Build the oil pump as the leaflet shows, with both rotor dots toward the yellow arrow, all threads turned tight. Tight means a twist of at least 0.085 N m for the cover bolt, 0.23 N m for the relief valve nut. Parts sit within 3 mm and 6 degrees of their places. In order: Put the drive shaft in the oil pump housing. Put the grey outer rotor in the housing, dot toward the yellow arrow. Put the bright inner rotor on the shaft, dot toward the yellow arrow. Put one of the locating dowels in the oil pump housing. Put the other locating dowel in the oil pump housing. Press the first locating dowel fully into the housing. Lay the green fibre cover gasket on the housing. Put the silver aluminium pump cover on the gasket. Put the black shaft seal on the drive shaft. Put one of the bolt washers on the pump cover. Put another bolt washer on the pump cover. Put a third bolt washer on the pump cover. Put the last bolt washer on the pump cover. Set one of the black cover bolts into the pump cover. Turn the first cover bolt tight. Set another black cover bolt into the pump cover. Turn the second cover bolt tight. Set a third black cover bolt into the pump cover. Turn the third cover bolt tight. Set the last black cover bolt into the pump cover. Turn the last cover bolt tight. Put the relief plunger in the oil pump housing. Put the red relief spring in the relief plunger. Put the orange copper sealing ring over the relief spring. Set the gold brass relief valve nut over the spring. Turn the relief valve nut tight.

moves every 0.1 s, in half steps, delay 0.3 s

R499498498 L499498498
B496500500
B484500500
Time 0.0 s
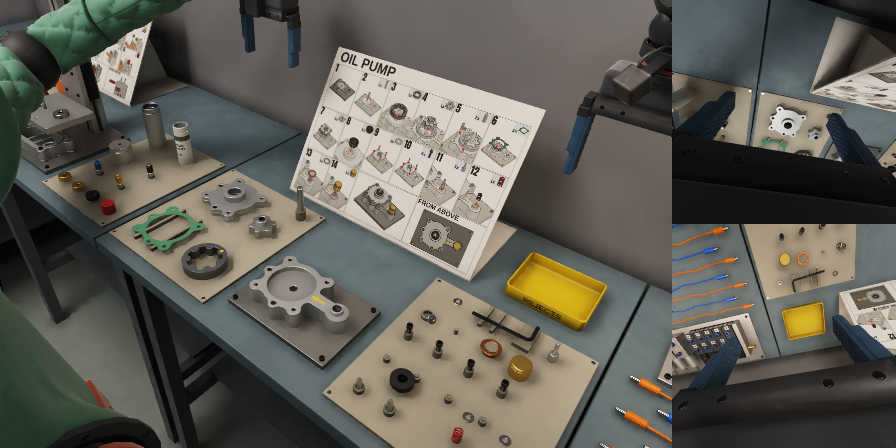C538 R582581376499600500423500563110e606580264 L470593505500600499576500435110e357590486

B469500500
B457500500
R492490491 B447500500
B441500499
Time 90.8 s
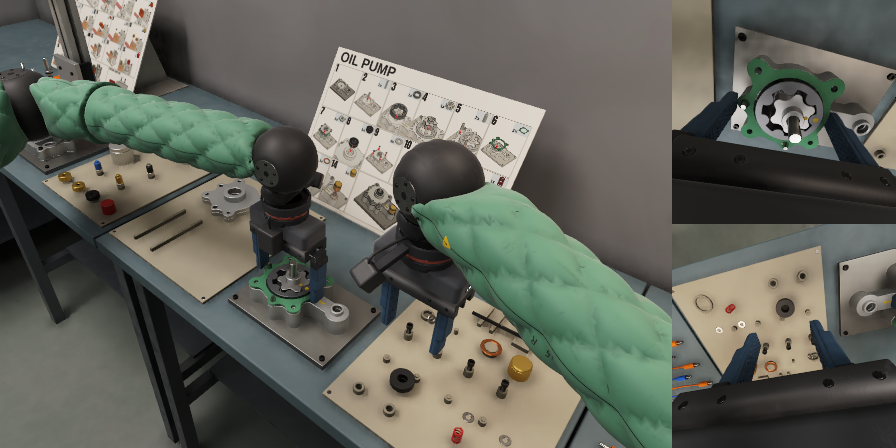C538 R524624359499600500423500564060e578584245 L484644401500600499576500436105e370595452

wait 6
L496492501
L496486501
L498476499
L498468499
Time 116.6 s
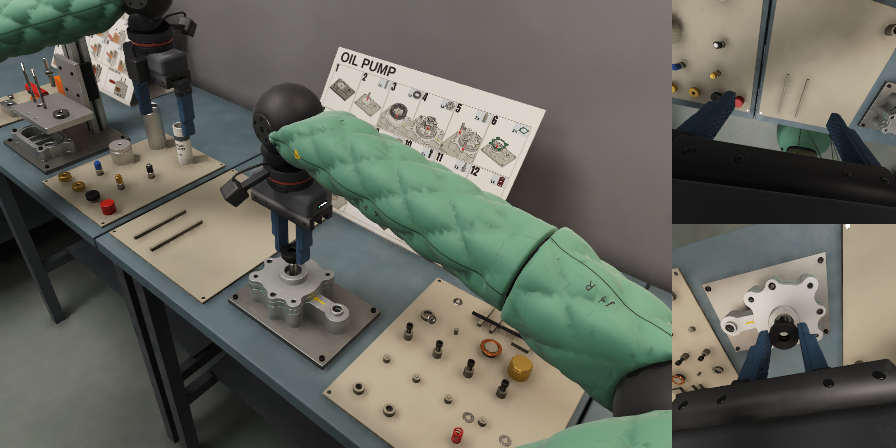C538 R485628398500600500423500564032e564581299 L428606458499600499576500435110e308585446

R501506496
R501506498
R501506498
R501508498
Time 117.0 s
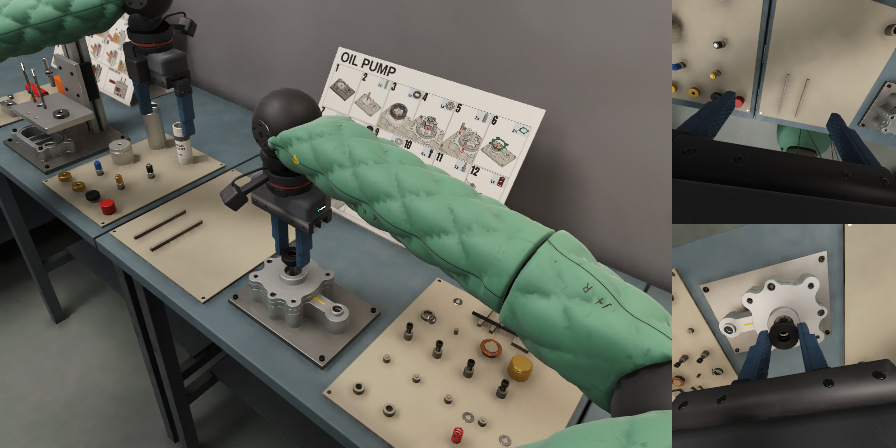C538 R485630398500600500423500564032e564582299 L428606458499600499576500435110e308585446

R501508498
R499506498
R499504498
R499504496
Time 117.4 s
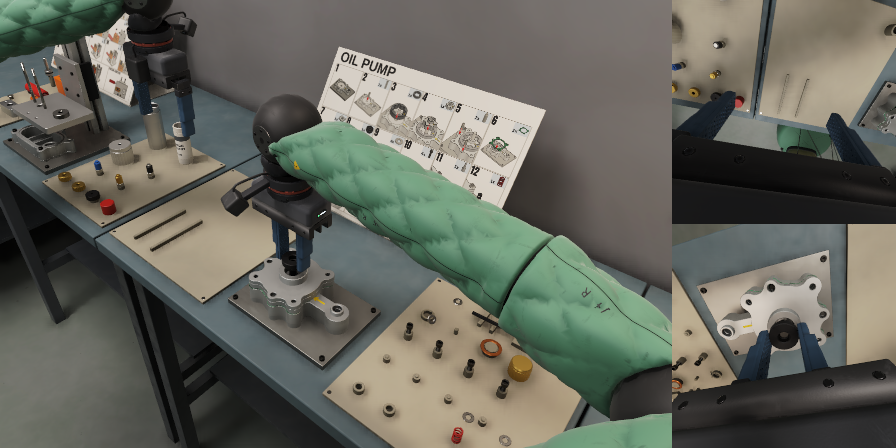C538 R485632398500600500423500564032e564583299 L428606458499600499576500435110e308585446

R501506496
R501506498
R501506498
R501508498
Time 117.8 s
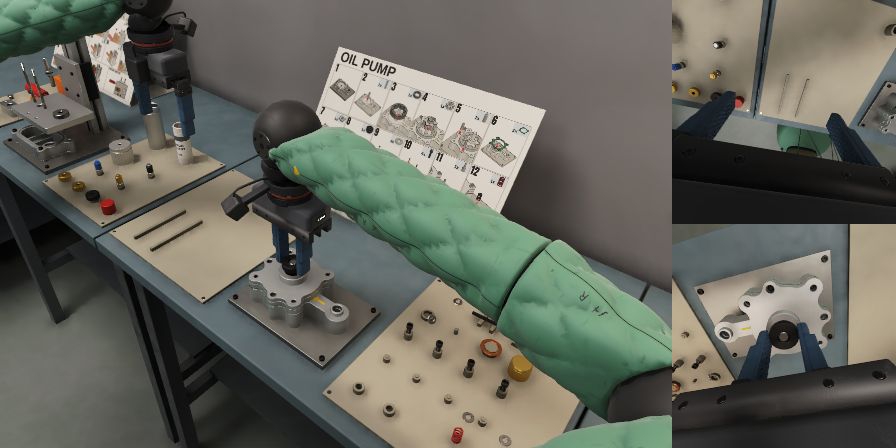C538 R485633398500600500423500564032e564584299 L428606458499600499576500435110e308585446

R501506498
R501506498
R501506496
R501498498
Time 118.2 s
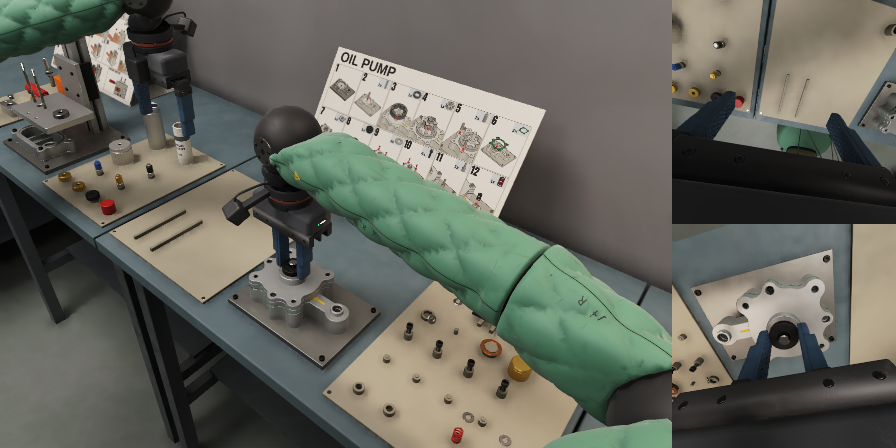C538 R485635398500600500423500564032e564585299 L428606458499600499576500435110e308585446

hold
hold
hold
hold
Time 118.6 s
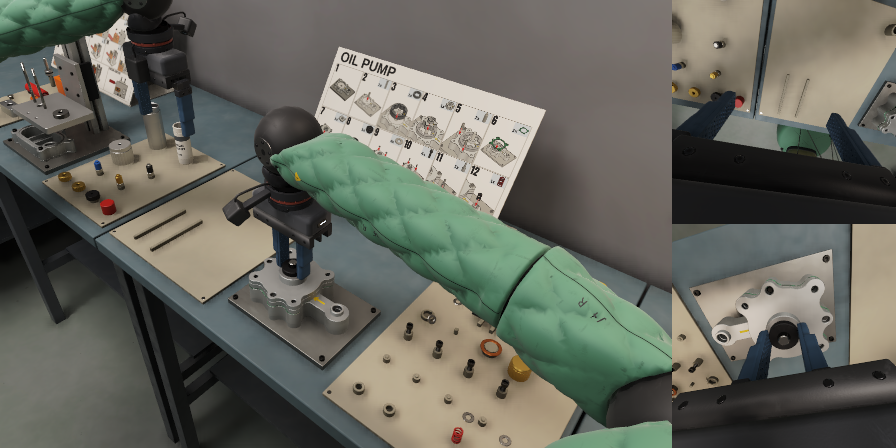C538 R485635399499600500423499564032e564585299 L428607458499600499576500435110e308585447

hold
R501500496
R501506496
R501510496
R501514496
R501516496
R501518496
hold
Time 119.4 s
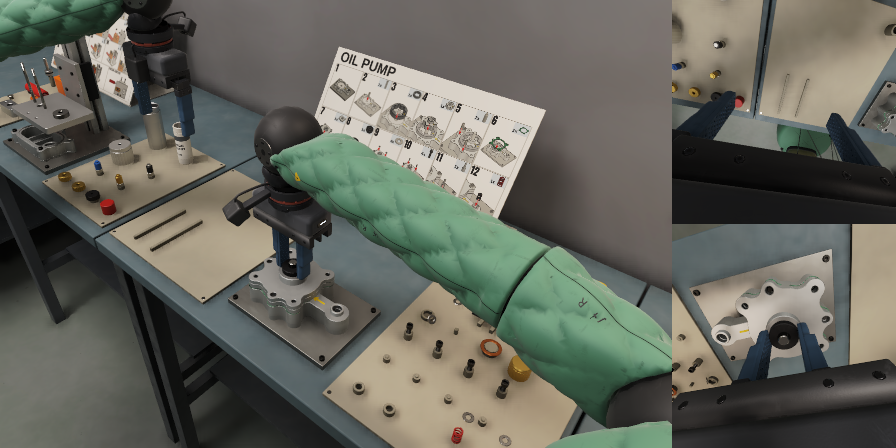C538 R485635399500600500423499564032e565585299 L428606458499600499576500435110e308585447

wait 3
R501514496
R499510496
R499506496
R499502496498500499516
hold
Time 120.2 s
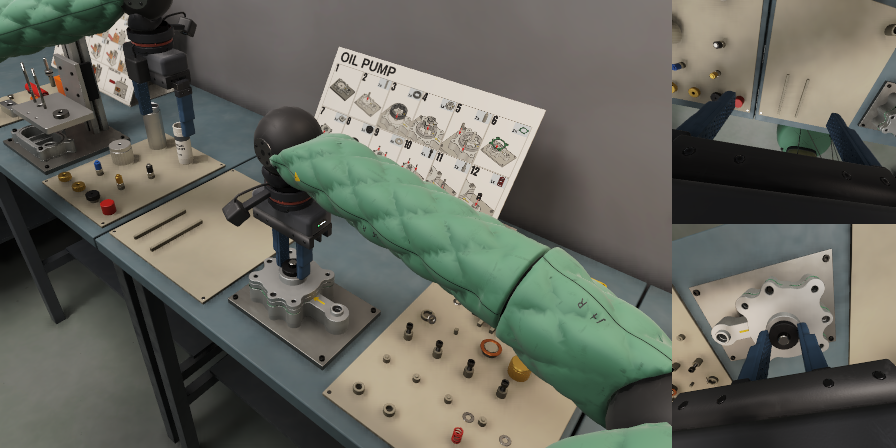C538 R485635399500600500423499564032e564585299 L428607458499600499576500435110e308585447

R501500496
hold
hold
hold
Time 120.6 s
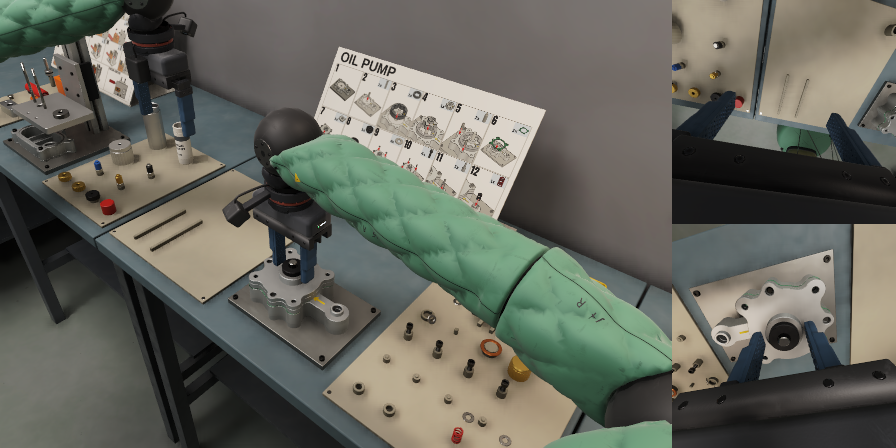C538 R485636398500600500423500564048e564585299 L428607458499600499576500435110e308585447

hold
R499488498
R499476498
R501456496500498500500
R507444490500498500497
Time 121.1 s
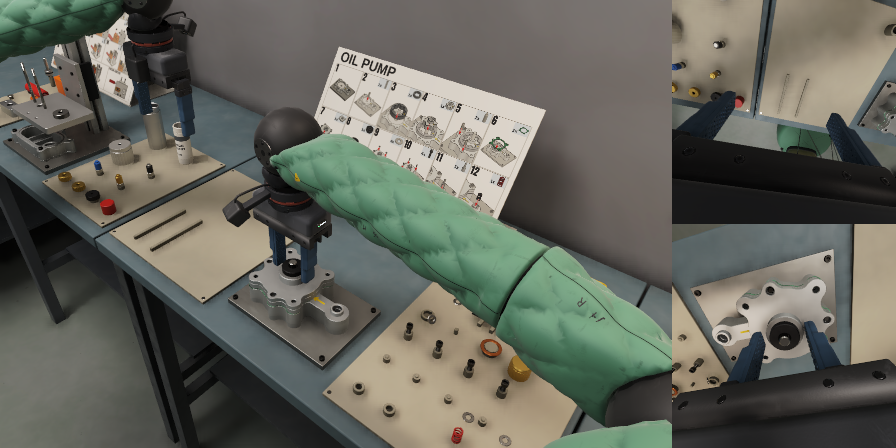C538 R485635398500600499423500564048e564585299 L428606458499600499576500435110e308585446

R529454471500500500507
R554474451499500502505
R569494441
R575502436500500500507e532510420
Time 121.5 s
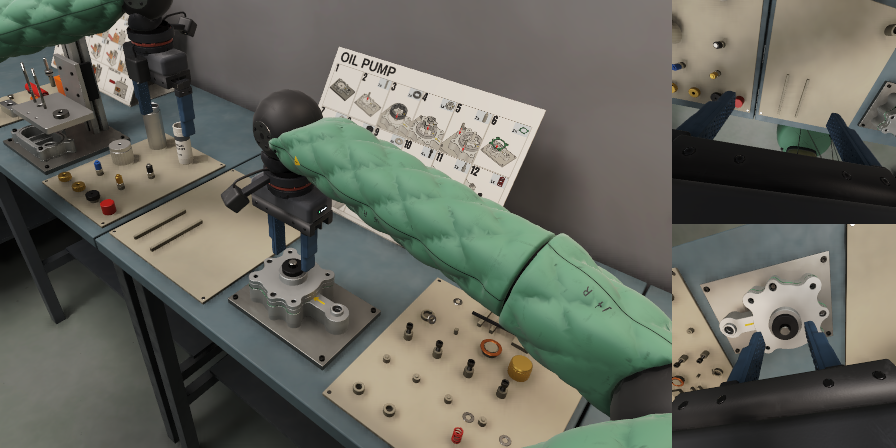C538 R486627397500600500422500563045e565581296 L428606458499600499576500435110e308585447

R570506437e527508422
R568504437e525510420
R568504438498500499500
R570504437498500499495
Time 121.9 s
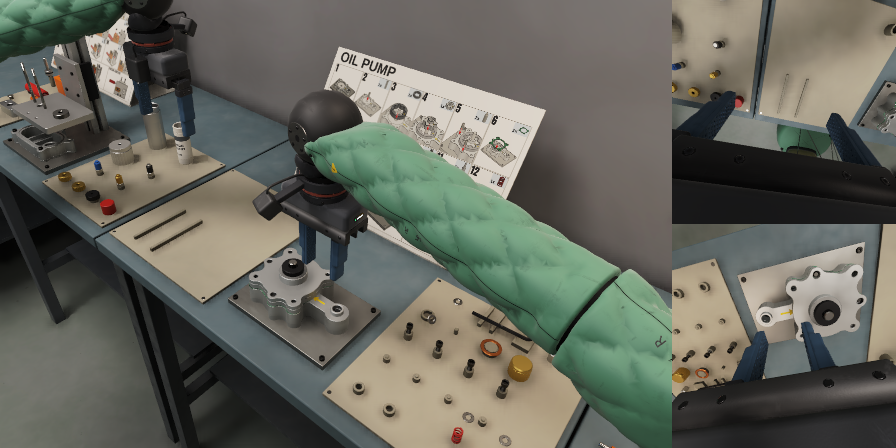C538 R500626386499600500422500563041e572582279 L429606458499600499576500435110e308585446

R568508438
R570508439
R570506439e511512420
R567506442500500500496e508508423
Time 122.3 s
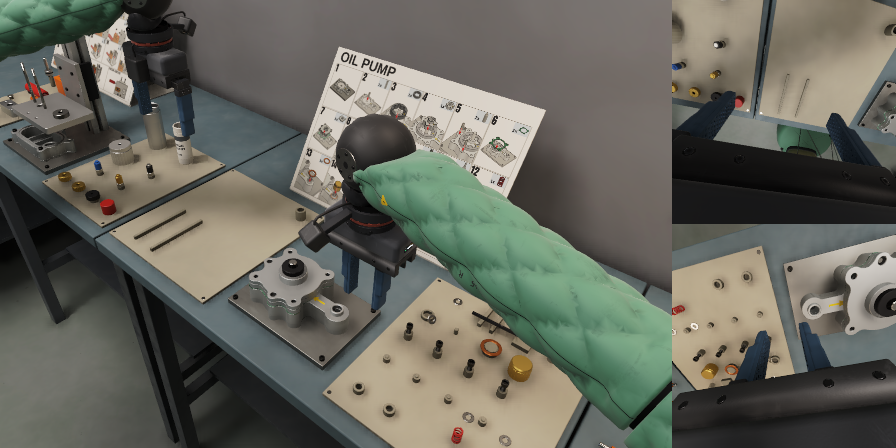C538 R514627373500600499422500563036e576584261 L428606458499600499576500435110e308585446

R567506440
R567506440
R570506437
R570506439500500500495
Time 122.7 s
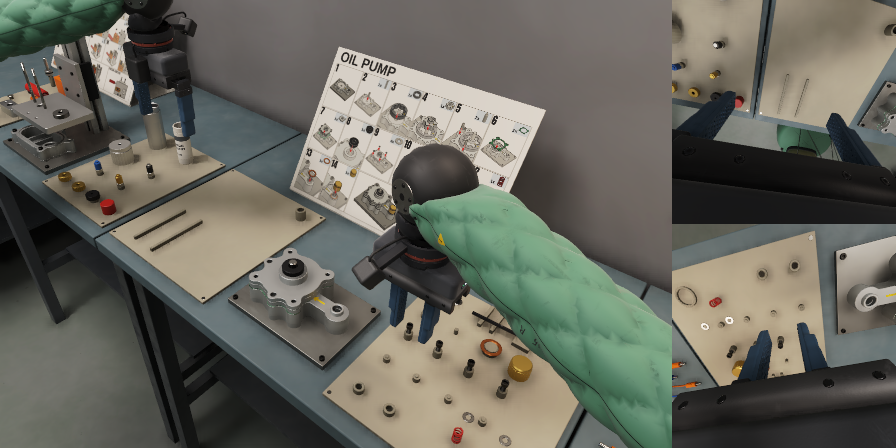C538 R528629361499600499422500563032e578586243 L428606458499600499576500435110e308584446

R570508437
R570510439e492508433
R559528446e493510440
R545546459
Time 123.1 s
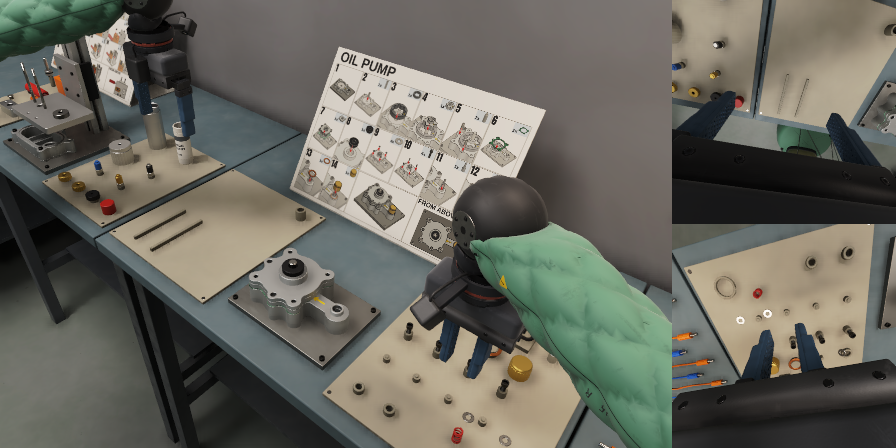C538 R543631349499600499422500563027e578589226 L428606458499600499576500435110e308585446

R525562478
R511564491501500498503
R500548500
R498530499500500500496
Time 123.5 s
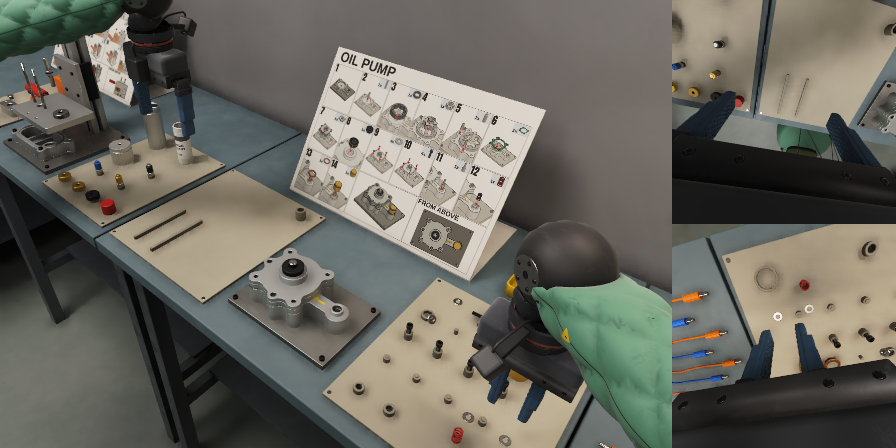C538 R554638339499600499422500563027e576592215 L428606458499600499576500435110e308585446

R498512499
hold
hold
hold
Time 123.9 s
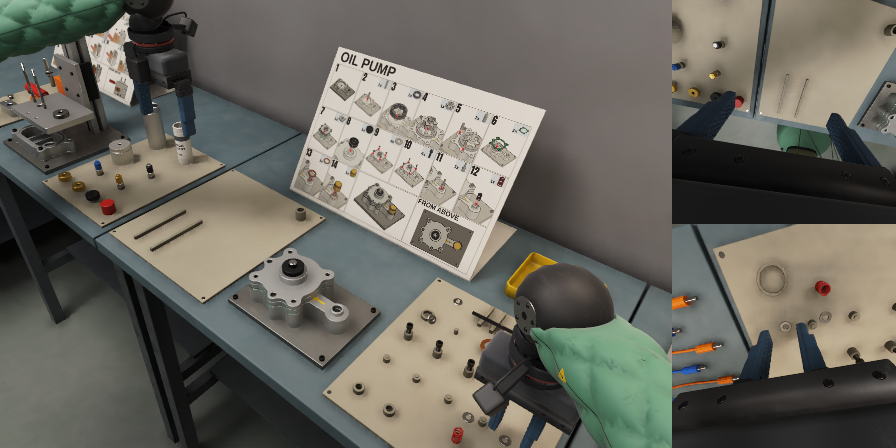C538 R555648339499600499422500563026e576595214 L429606458499600499576500435110e308585446

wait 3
R498498499
hold
hold
R498496499
hold
hold
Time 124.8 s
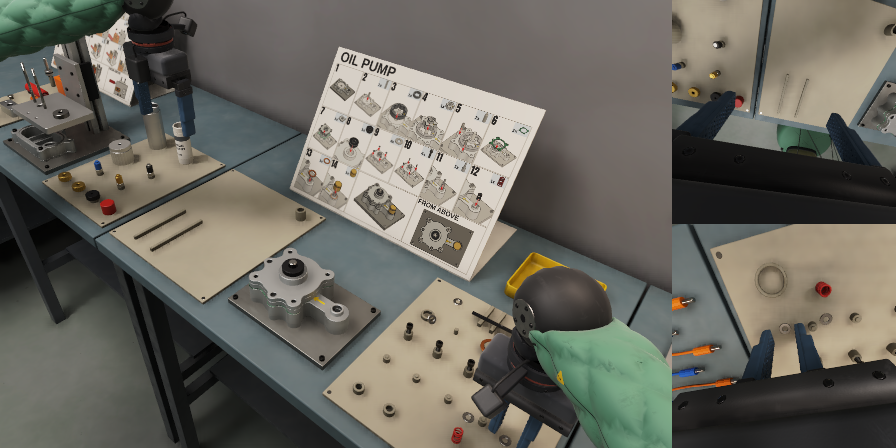C538 R555648339499600499422500563026e576595214 L428606458499600499576500435110e308585446

R498498499
R498500499500500500503
hold
R499502498
R497502497501500498497
R497502497
R498500499502500501500
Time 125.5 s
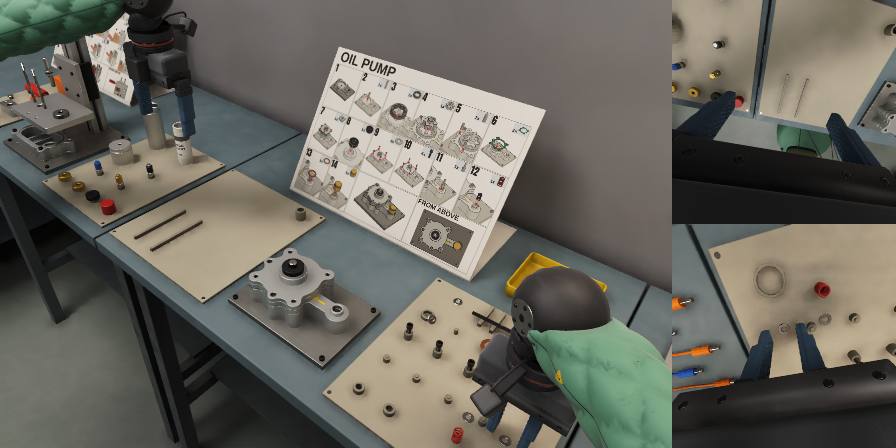C538 R555648339499600499422500563029e576595215 L429606458499600499576500435110e308585446

R498502499502502501497
R498502499
R498502499
hold
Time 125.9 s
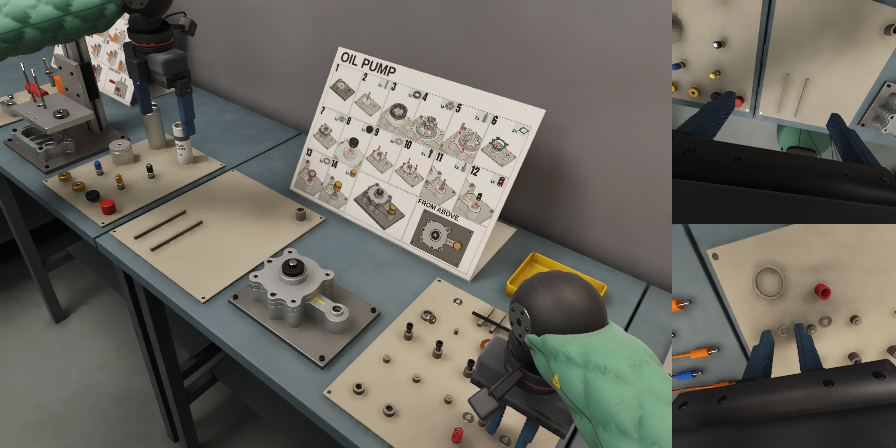C538 R554649339500600500423500563023e576595214 L428606458499600499576500435110e308585446

R499502498
R499502498
R499502498
R498502499
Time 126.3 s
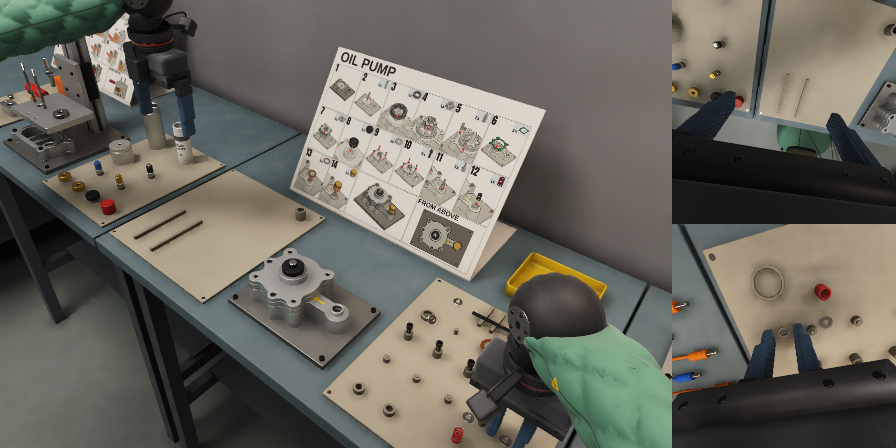C538 R554650339500600500423500564023e576596214 L428606458499600499576500435110e308585446

R498502499
R500502500
R501502498
R499498498
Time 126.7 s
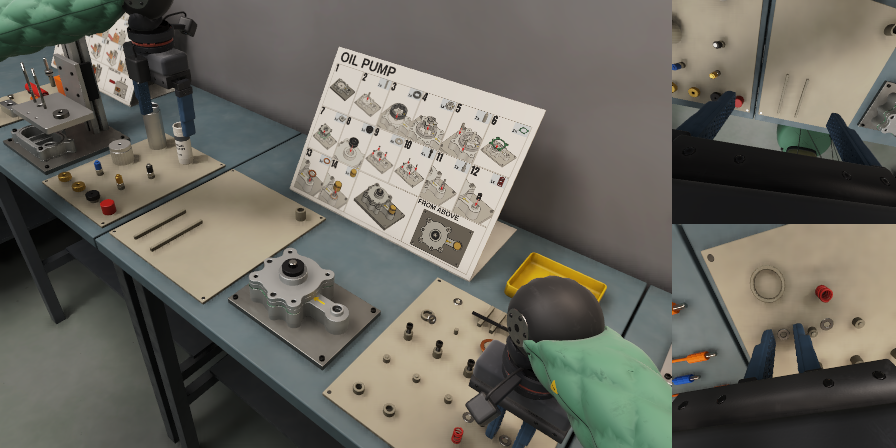C538 R554651339500600500423500564023e576596214 L428606458499600499576500435110e308585446

hold
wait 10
R500498500500500500497
R500500500500500500508
R501498498500500500497
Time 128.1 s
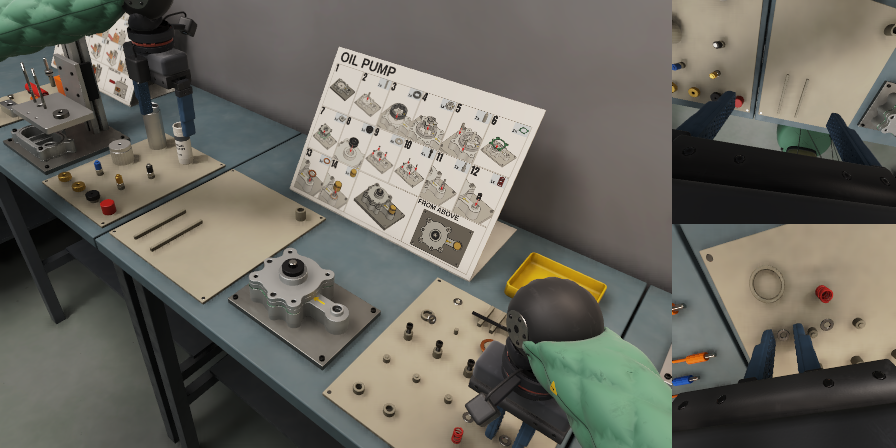C538 R554651339500600500423500564023e576596214 L428606458499600499576500435110e308585446

R499498498
hold
R498498499501500498497
hold
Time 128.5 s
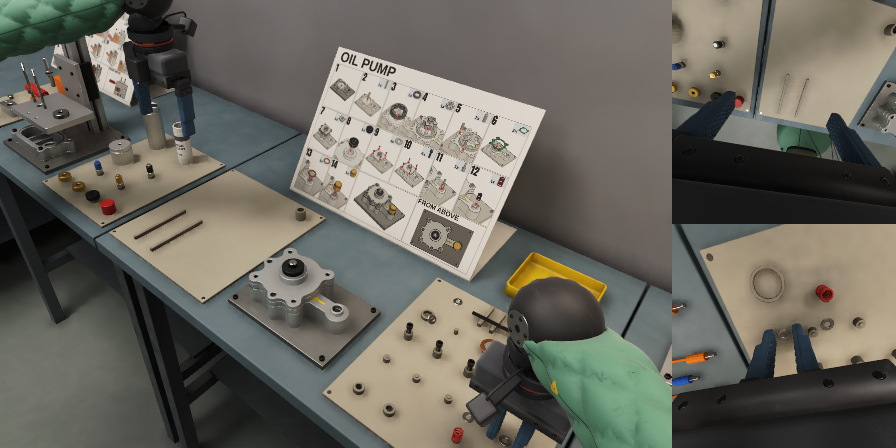C538 R554651339499600500423500564017e576596214 L428606458499600499576500435110e308585446

R498498499500500500497
hold
hold
hold
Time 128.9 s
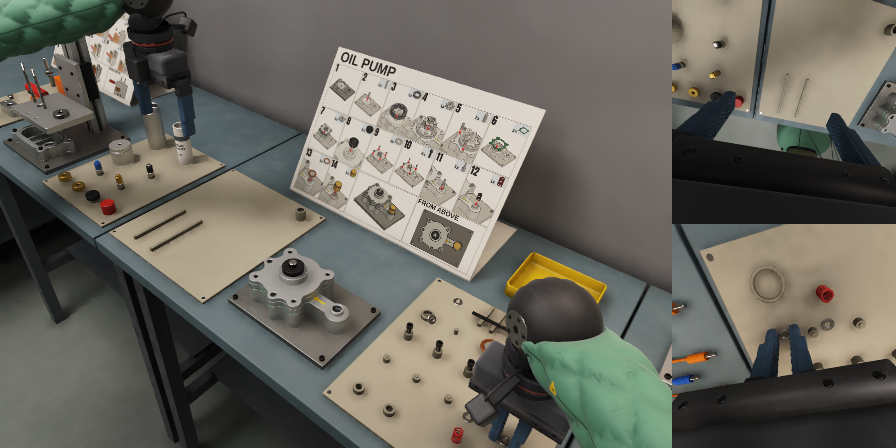C538 R554651339500600500423500564013e576596214 L428606458499600499576500435110e308585446

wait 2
R498496499
R500490500
R501486498
R499484498
R499482498502498501500
R498482499
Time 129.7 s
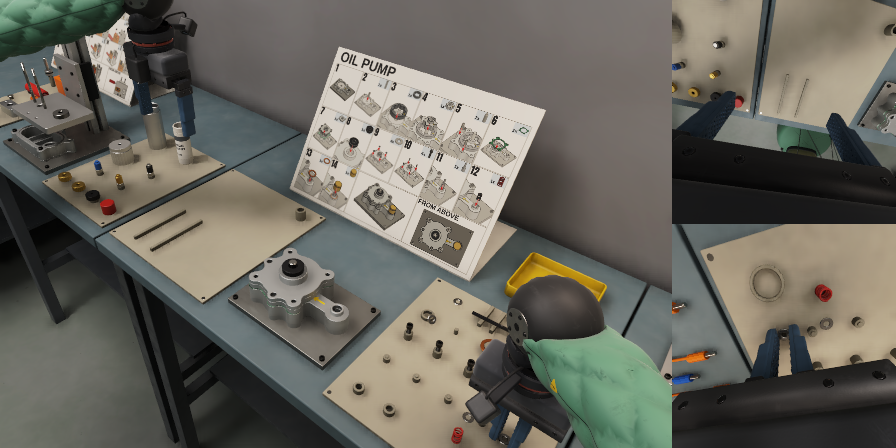C538 R554650339500600500423500564013e576596214 L429606458499600499576500435110e308585446

R498484499
R498488499
hold
hold
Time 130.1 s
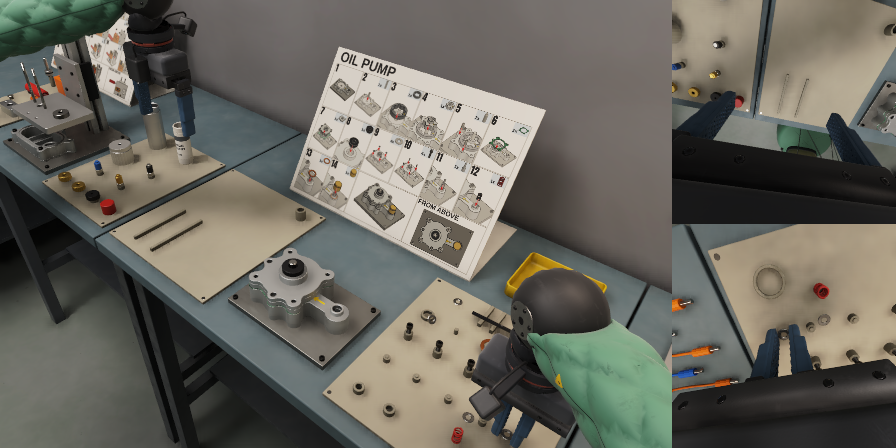C538 R554647339500600501422499563013e576595214 L428606458499600499576500435110e308585446

R499496498
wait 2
R494492500
R488484505
R478468510
R468456516
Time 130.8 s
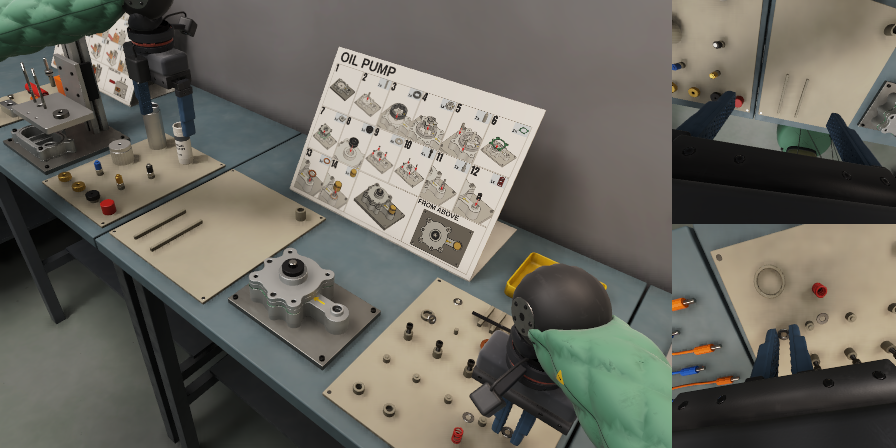C538 R554646339500600501422499563013e576595214 L428606458499600499576500435110e308585446

R458450521
R450450527
R444462536e508484567
R436480540e508488573 Le510502503
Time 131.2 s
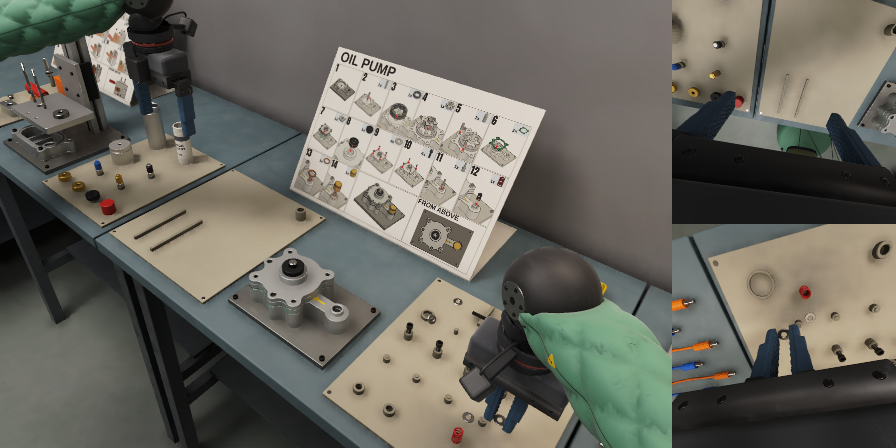C538 R549640342500600501422499563013e577593219 L428606458499600499576500435110e308585446

R433490543e504492578
R433498545 Le512512503
R435492546
R431492543
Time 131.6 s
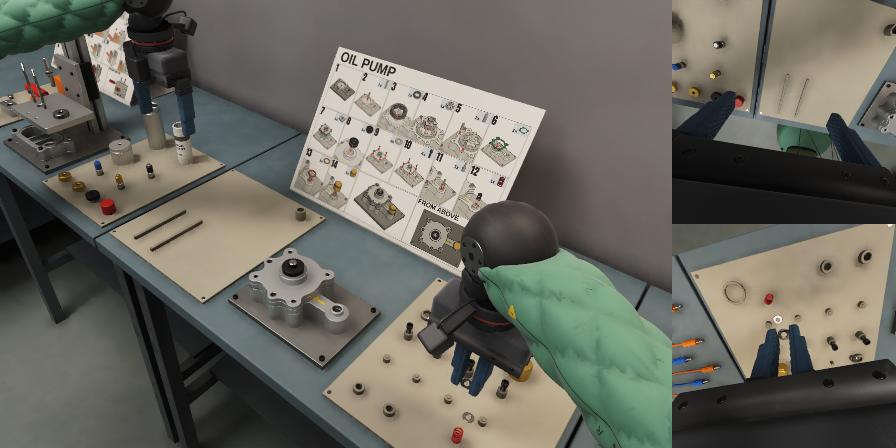C538 R537634350500600500422500563013e578590231 L428606458499600499576500435110e308585446

R432498541
R435498544
R435498546
R435496544
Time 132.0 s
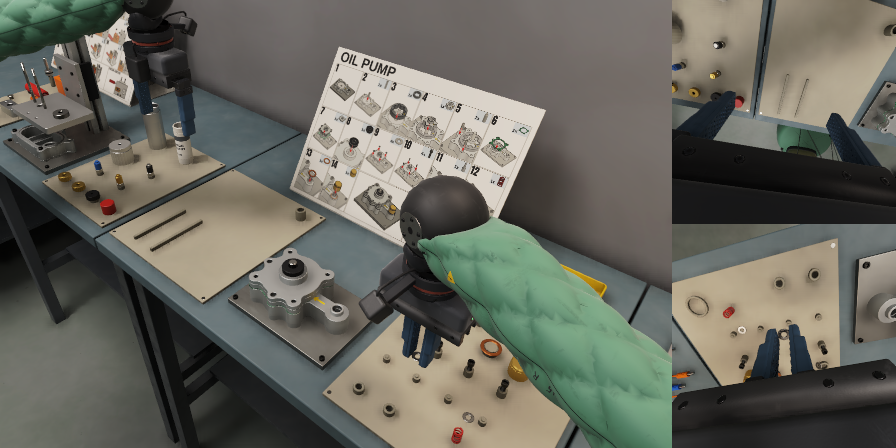C538 R524633359500600500422500563013e578588247 L428606458499600499576500435110e308585446

R433494543
R433496543
R434496541e483496580
R431496543
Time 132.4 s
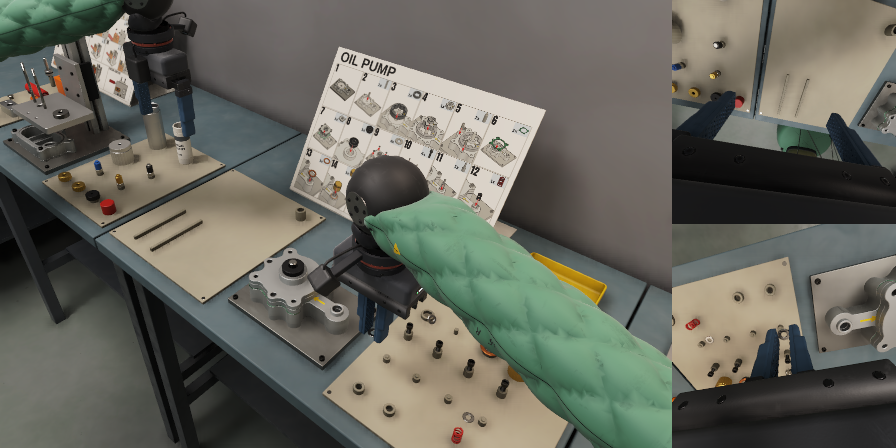C538 R510633369500600500422500563013e576588263 L428607458499600499576500435110e308585446

R433494543
R434498541
R446506534
R459514526
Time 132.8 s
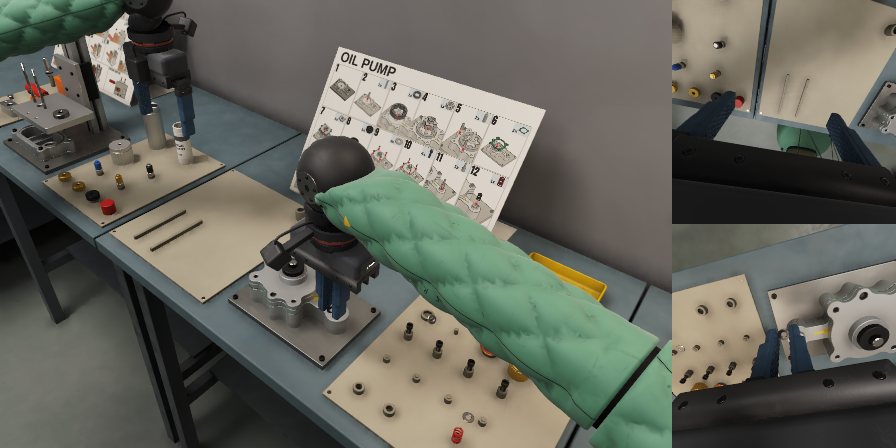C538 R496633378500600500422500563013e572586279 L428606458499600499576500435110e308584446

R480518513
R495516503
R501510498
hold
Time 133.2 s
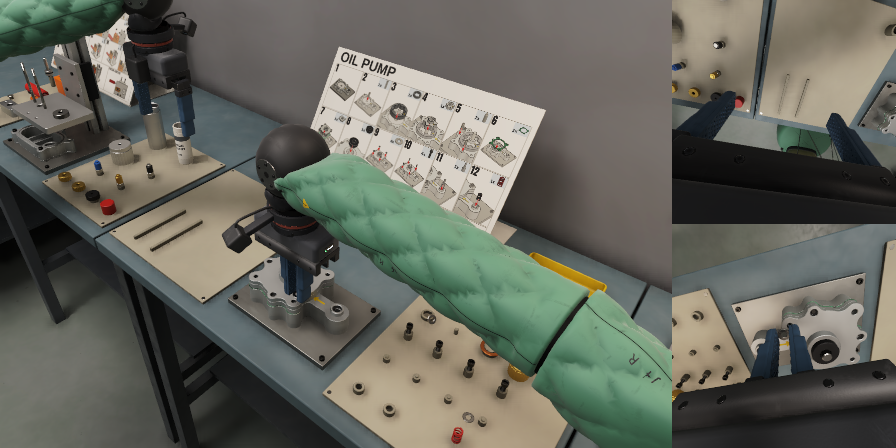C538 R486635385500600500422500563013e569588289 L428607458499600499576500435110e308584446

hold
hold
hold
hold
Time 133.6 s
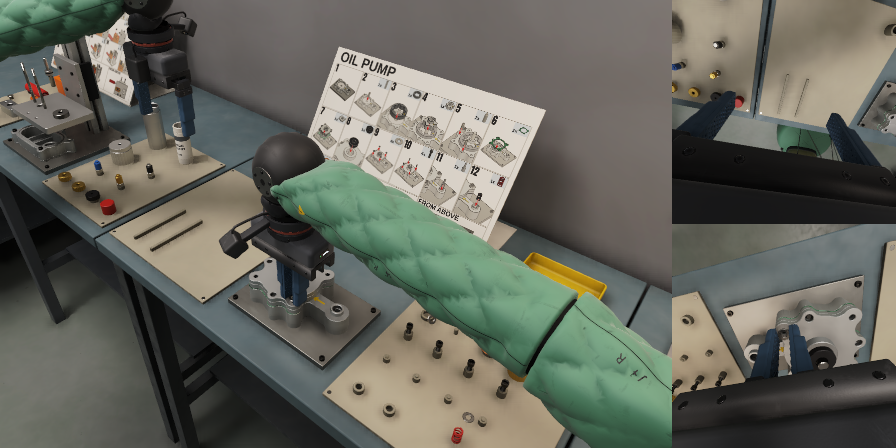C538 R486637385500600500422499563013e569589289 L428606458499600499576500435110e308584446

R502496494
hold
hold
R501498498
hold
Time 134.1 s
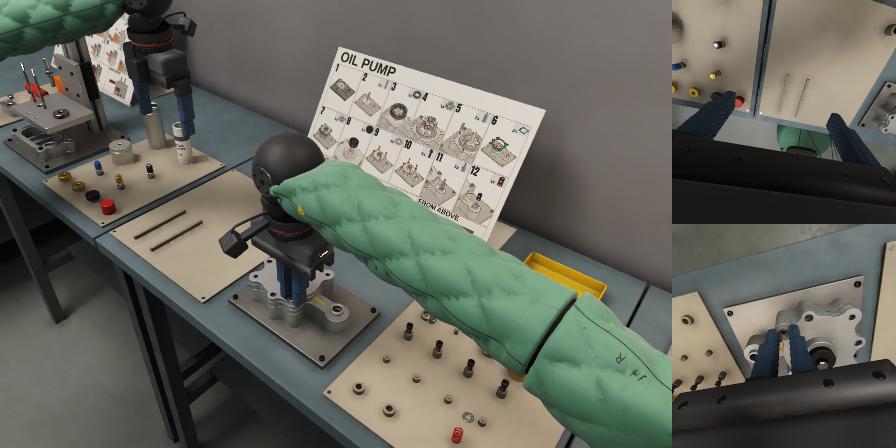C538 R486637385500600500422499563013e569589289 L428606458499600499576500435110e308584446

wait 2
R499498498
R499500498
R499500498498500499500
R501500498
R500500500
R501502498
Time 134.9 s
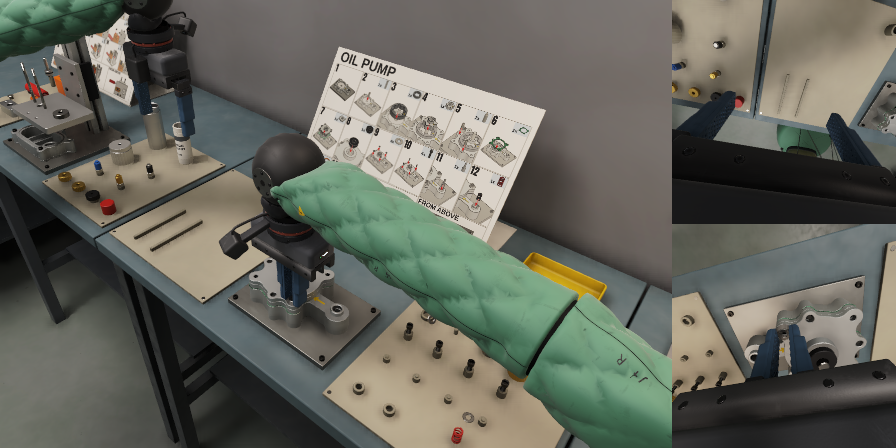C538 R486637385500600500422500563013e569589289 L428606458499600499576500435110e308584446

hold
R499500496
R499500498
hold
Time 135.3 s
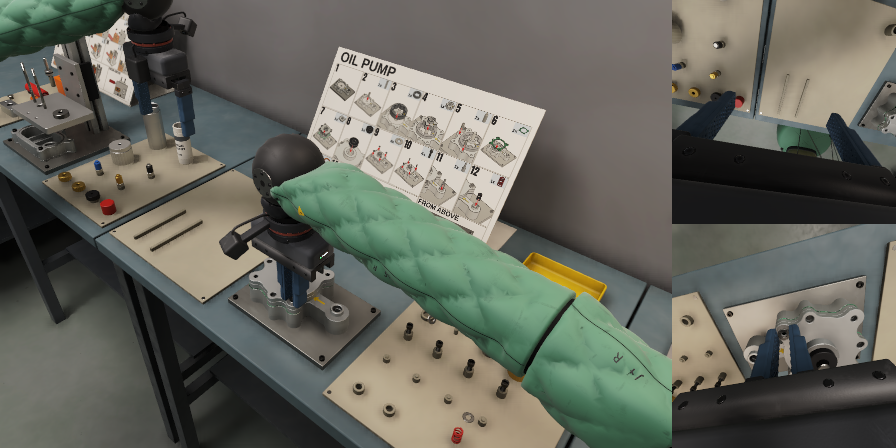C538 R486638385500600499422500563013e569589290 L428606458499600499576500435110e308584446

R501500498
R501502498
R501498498
hold
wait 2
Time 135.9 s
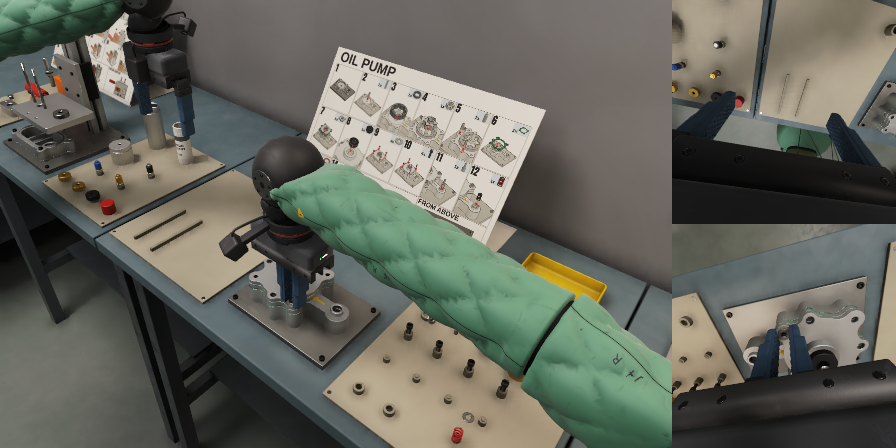C538 R486638385500600500422500563013e569589290 L428607458499600499576500435110e308584446

hold
hold
R501498498500500500508
hold
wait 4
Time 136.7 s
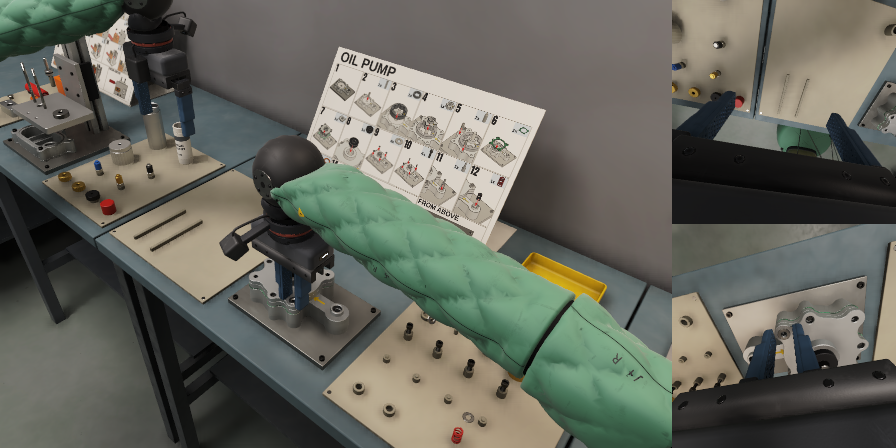C538 R486638385500600499422500563021e569589290 L428606458499600499576500435110e308584446

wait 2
R499494496
R499492498
R501486498502502501500
R501482498
R501478496
R499478498
R501482498
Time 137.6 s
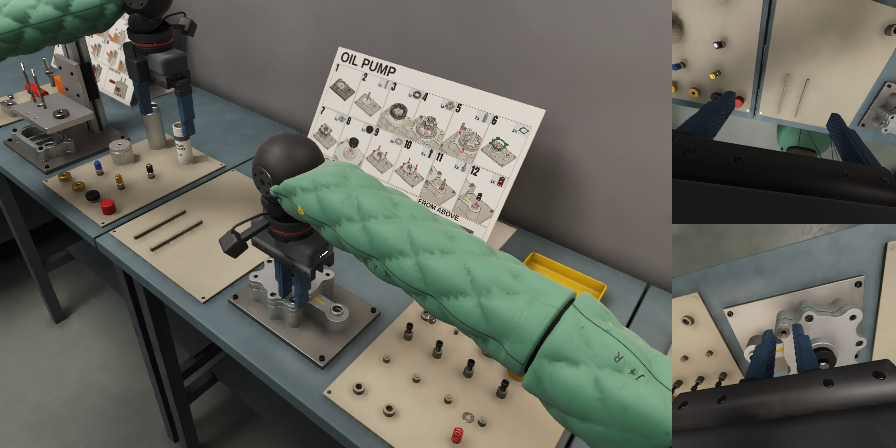C538 R486636385499600500423500564021e569589289 L428606458499600499576500435110e308584446

R501488498
R501494498
hold
hold
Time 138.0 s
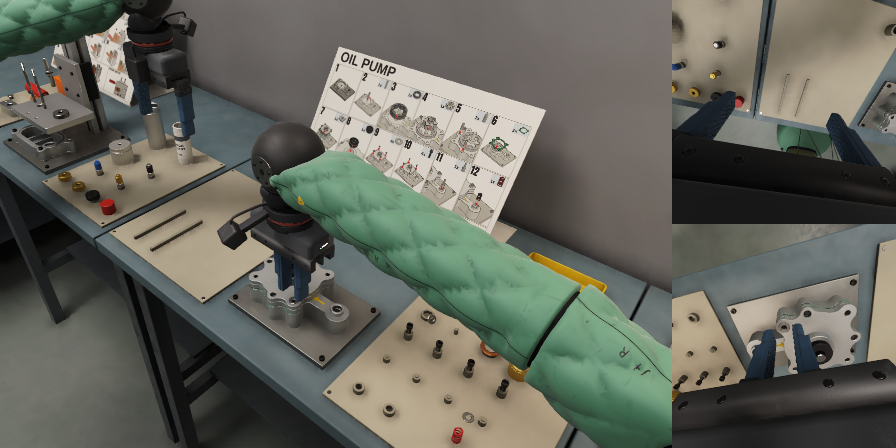C538 R486633385500600500423500564021e569587289 L428606458499600499576500435110e308584446

R506496493500504500500
R515494485500508500500
R530490475500516500500
R543488467500524500500
R550490463499532502500
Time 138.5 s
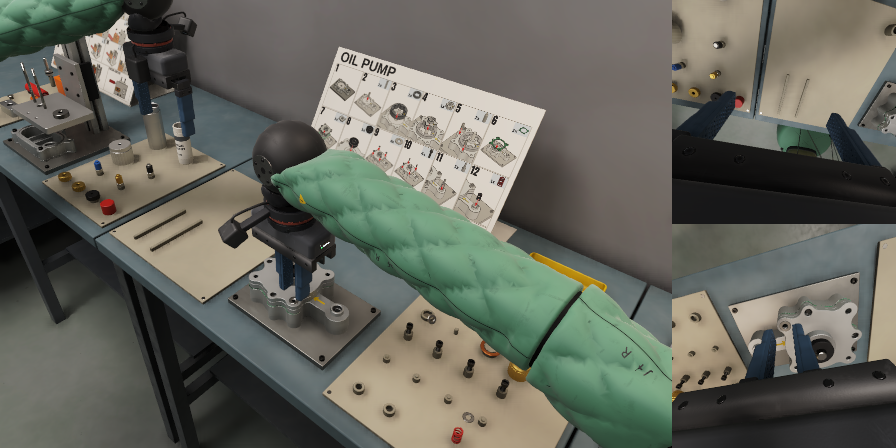C538 R487633384500600500425500566021e569587288 L428607458499600499576500435110e308584446

R548496464499536502500
R547500466500538500500
R545502467501536498500e511500455
R547500468500538500500
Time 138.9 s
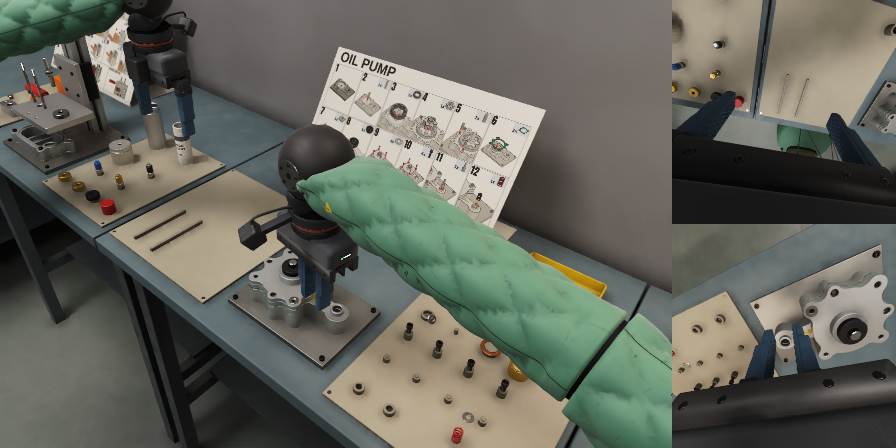C538 R497632378499600500440499580021e573587277 L428606458499600499576500435110e308584446

R547498468500538500504
R547500468500536500500
R547500468500536500500
R547500468500538500497
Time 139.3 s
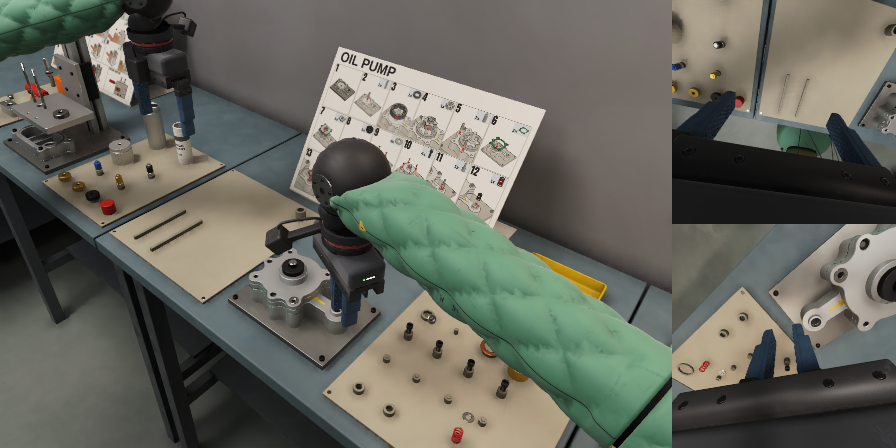C538 R507632372499600500464499593021e576587266 L428606458499600499576500435110e308584446

R545500467500538500500
R547500466500538500500e506502452
R545498467500536500500e505502456
R544498469500536500500e502502457
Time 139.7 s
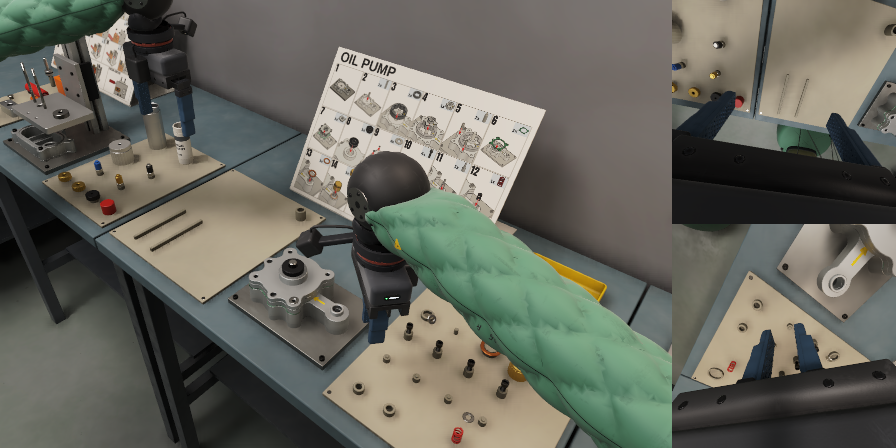C538 R517633366499600500490499599022e577588255 L428606458499600499576500435110e308584446

R547502468500538500500
R547502468500536500500
R549498468500536500500
R547502468500538500500
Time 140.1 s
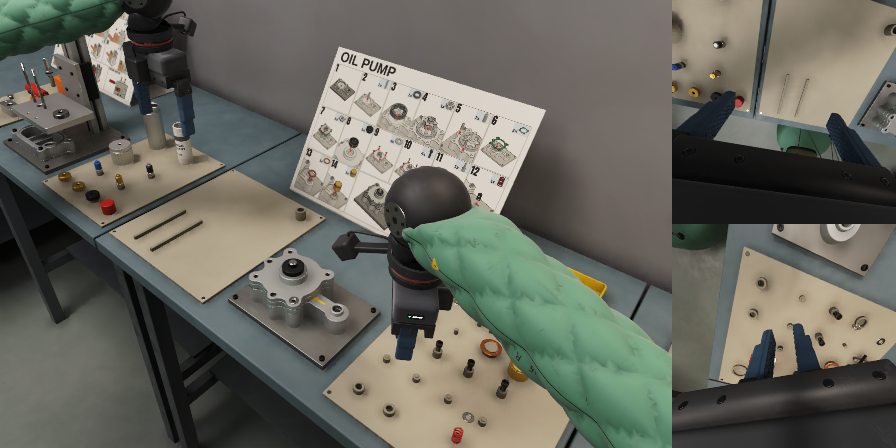C538 R526634360499600501516500599022e578588244 L428607458499600499576500435110e308586446

R547500468500538500504
R545500467500538500500
R544504469500536500500e497500466
R541516474498532499497
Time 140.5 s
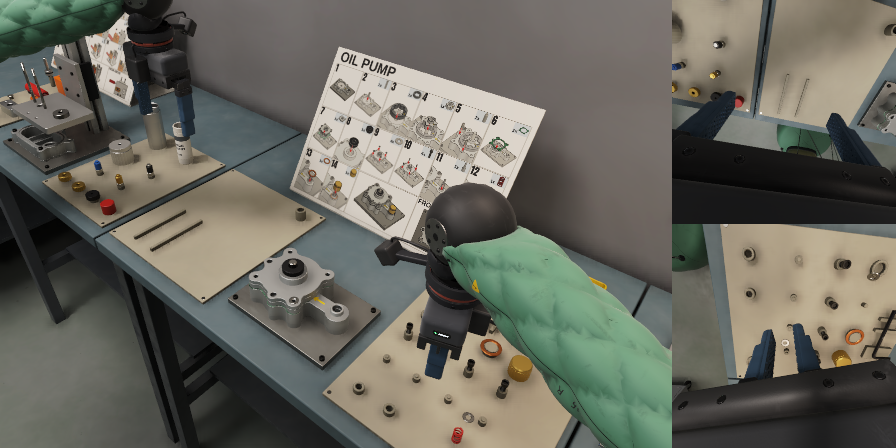C538 R536634354499600501542500591022e578589234 L428606458499600499576500435110e308585446

R533528478500526500500
R519550485500516500500
R509558492
R501550498
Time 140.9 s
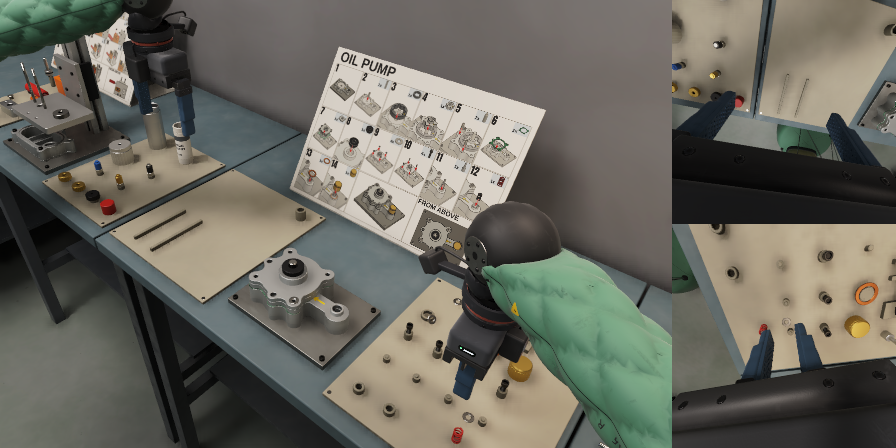C538 R545637349499600501561500579024e578590226 L428606458499600499576500435110e308585446

R499530498
R499512498
R499502498
hold
